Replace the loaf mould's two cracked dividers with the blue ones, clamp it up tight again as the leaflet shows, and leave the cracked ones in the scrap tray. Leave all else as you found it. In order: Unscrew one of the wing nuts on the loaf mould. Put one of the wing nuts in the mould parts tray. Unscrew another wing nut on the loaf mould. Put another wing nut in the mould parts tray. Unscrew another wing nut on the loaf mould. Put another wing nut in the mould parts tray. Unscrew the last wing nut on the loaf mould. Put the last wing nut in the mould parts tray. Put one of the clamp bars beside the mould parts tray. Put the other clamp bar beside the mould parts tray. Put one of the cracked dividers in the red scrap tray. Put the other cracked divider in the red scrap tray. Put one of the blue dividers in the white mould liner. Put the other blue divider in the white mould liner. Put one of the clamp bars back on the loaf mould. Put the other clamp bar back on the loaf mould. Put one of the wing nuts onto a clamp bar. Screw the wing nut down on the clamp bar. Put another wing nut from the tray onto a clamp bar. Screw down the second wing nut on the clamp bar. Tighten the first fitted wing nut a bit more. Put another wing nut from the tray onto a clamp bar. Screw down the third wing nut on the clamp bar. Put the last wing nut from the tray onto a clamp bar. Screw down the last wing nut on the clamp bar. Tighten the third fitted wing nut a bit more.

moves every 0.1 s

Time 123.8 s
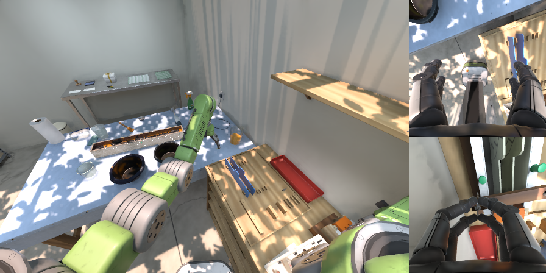C543 R675673292500600501406501465000t519493645i518507645m482507645r482492645e602606264 L496639380499600499600501505126t518574647i518426647m482426647r482574647e472602311

R499499498500447500500t499507497m500489495e501501501
R499499498500456500500t499506497m500490495
R498499498500471500500t500505498i500491496m500492496r500510496
R498499498500487500500t500504498i500492496m500493497r500509496e501502501
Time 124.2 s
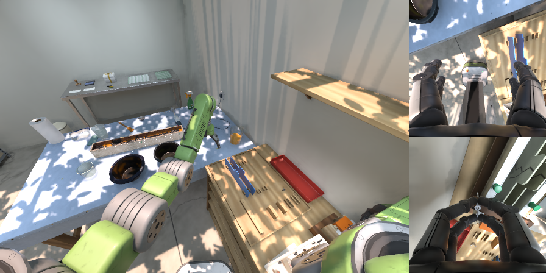C543 R674672292500600501438500422000t518493645i518507645m482507644r482492645e602606264 L496639380499600499600501505126t518574647i518426647m482426647r482574647e472601311

Rm500494497r500508496
Rt500504498i500493497
Ri500494498m500495498r500508497
Rt500502499i500498499m500498499r500504499
Rt499500500i500501500m500501500r500500501
Rt500499500r500499500
Rt500498500i500502500m500502500r500499500
Rt500498500i500502500m500502500r500498499
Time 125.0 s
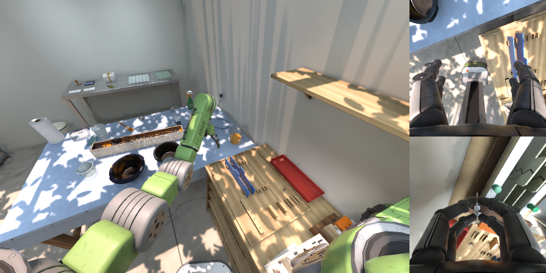C543 R674672292500600501438500421003t518490645i518509645m482508645r482490645e602606264 L496638380499600499600501505126t518574647i518426647m482426647r482574647e472601311

Rt500496500i500504500m500504500r500496500
Rt500491501i500509501m500510501r500490500
Rt500491501i500510501m500510501r500491501
Rm500508502
